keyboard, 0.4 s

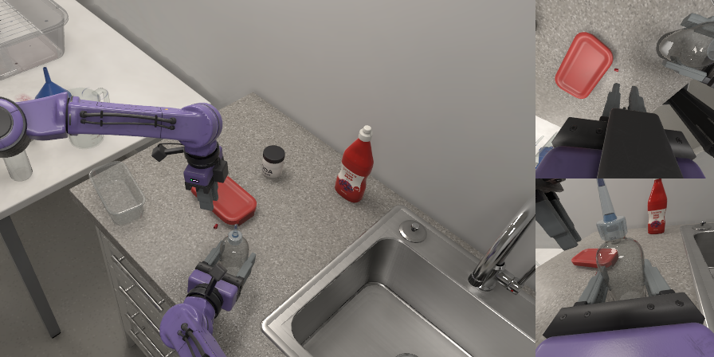R 9 900 622, 39 17 91, 92 0 -39, 60. L -55 852 728, 10 99 -2, -28 1 -96, 19. Camera 975, 6 73 68, 100 -8 0

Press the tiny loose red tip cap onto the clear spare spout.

R> x10 L> d9 f48 w11 q45 l2
